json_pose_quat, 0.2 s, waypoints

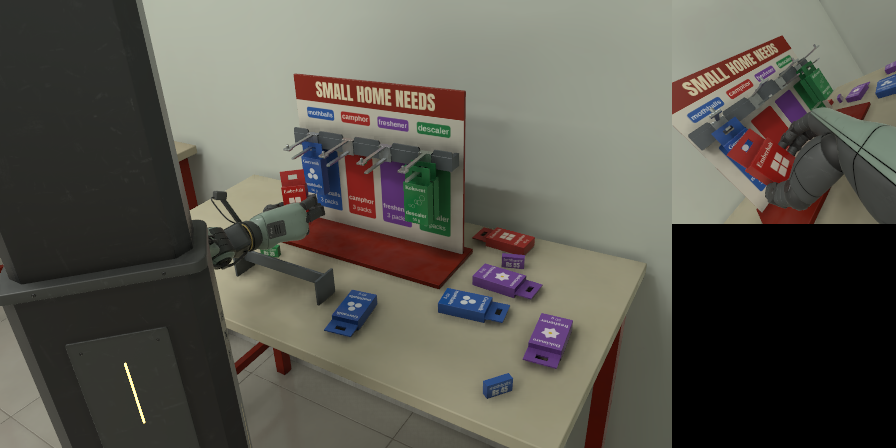R 432 -296 890, 92 -33 -23, -32 -94 10, 52, tips 20 18 149, 31 89 150, 8 89 150, -13 52 67. Base. Camera -857 -204 1522, 87 -12 -47, -18 -98 -9
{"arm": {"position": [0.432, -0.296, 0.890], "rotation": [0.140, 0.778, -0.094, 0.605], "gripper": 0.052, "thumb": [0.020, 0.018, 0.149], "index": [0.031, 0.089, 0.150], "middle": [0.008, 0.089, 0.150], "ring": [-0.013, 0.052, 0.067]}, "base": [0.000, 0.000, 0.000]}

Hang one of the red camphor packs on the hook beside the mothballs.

{"arm": {"position": [0.417, -0.308, 0.899], "rotation": [0.172, 0.748, -0.142, 0.625], "gripper": 0.037, "thumb": [0.021, 0.034, 0.147], "index": [0.031, 0.082, 0.149], "middle": [0.008, 0.080, 0.148]}}
